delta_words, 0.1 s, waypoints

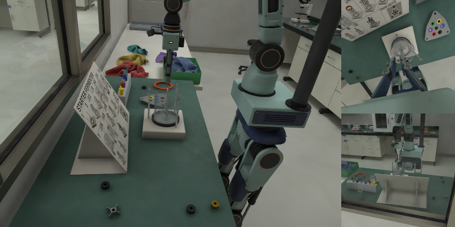R 19 385 964, 0 100 -1, 2 1 100, 15. Base. Camera 642, 4 50 87, 100 -8 0

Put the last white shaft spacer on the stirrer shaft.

R down 1 away 16 cw 1 close 15 B500500500
